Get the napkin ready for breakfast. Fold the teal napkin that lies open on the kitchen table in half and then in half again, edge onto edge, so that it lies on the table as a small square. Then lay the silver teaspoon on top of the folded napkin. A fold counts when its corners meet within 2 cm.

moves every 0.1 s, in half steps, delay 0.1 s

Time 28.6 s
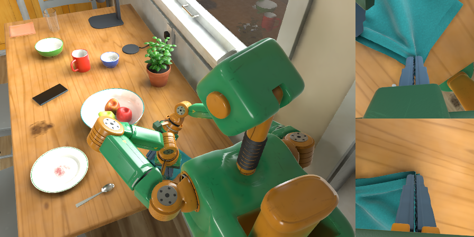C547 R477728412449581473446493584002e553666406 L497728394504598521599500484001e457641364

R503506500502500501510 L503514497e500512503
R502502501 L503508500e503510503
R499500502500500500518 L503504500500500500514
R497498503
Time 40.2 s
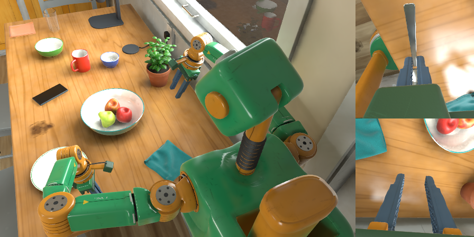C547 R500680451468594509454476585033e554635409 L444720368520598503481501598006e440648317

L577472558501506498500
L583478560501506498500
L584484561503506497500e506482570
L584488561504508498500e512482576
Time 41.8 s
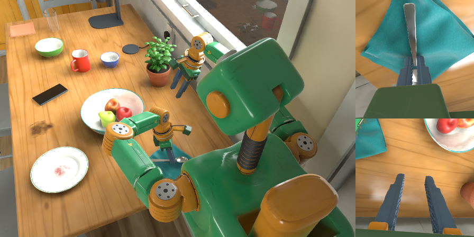C547 R500680451468594509454476585033e554635408 L500728411521598500498501600006e463651370

hold
hold
hold
L501500498500500500520
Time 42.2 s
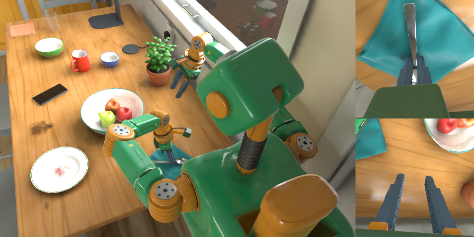C547 R500680451467594509454476585033e554635408 L500730411521598500498500600006e463652370

hold
hold
hold
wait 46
L500490497
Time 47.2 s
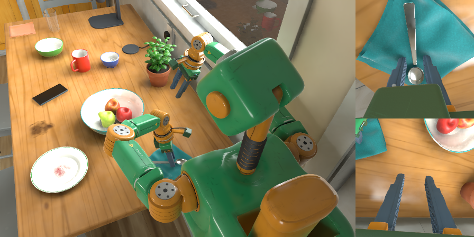C547 R500680451467594509454476585033e554635408 L500730411521598500498500600026e463653370

L501472496
L499454492
L496440486
L494428479
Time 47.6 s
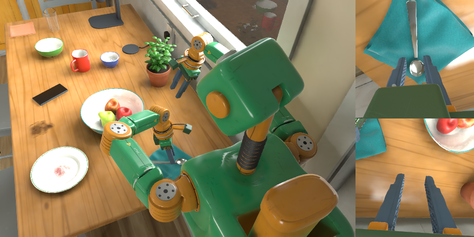C547 R500680451467594509454476585033e554635408 L500723410521598501498500600026e462649369

L490422468498500499500e477452475
L485424459
L482426450
L483436449496502499500
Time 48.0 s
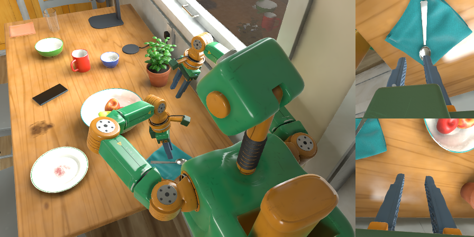C547 R500680451467594509454476585033e554635409 L497707403521598501497499600026e456639363

L483448452
L489466464
L496484480
hold
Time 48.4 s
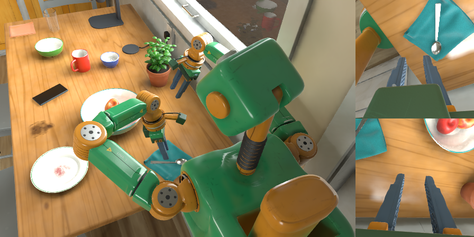C547 R500680451467594509454476585033e554635409 L494697395521598500498500600026e451634354

hold
hold
hold
hold
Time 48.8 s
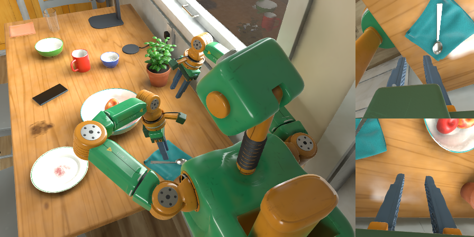C547 R500680451468594509454476585033e554635408 L494697394521598499499501600026e451634354

hold
hold
hold
hold
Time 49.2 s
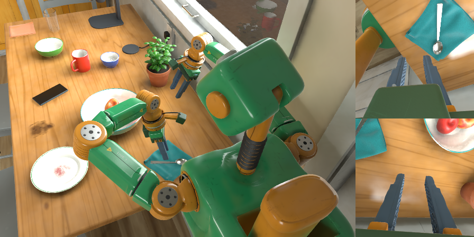C547 R500680451467594509454476585033e554635409 L494697394521598499499501600026e451634354

hold
hold
hold
hold
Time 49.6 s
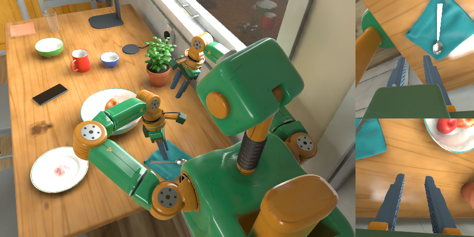C547 R500680451467594509454476585033e554635409 L494697394521598499499501600026e451634354

done
